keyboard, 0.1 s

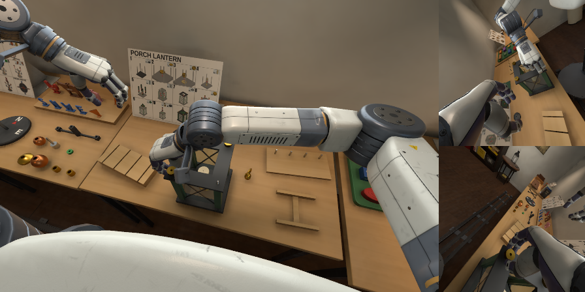R -130 471 248, 1 100 0, -98 1 20, 17, tips 13 31 124, 24 64 125, 6 63 124, -10 40 61, -21 39 55. L -293 348 386, 0 100 0, -100 0 -1, 44, tips 15 -17 124, 24 -77 125, 6 -76 125, -10 -40 66, -21 -39 59. Base. Head 14 55. Camera 1455, 0 82 57, 100 0 0

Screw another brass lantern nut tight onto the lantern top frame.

R> f1 e11 x15 thumb 0 -1 1 index 0 1 0 L> x1
